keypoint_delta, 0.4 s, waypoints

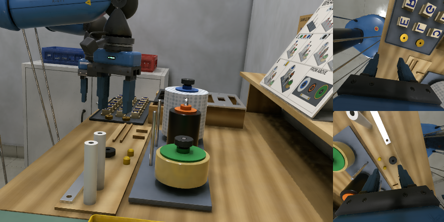R -103 167 693, -1 100 -1, -94 0 35, 51. L -213 220 982, -1 100 1, 100 1 3, 52. Base. Camera 303, 2 24 97, 100 -8 0

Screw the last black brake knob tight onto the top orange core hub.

R485566513504500534496500469 L500500500500500500500499500 B500500500
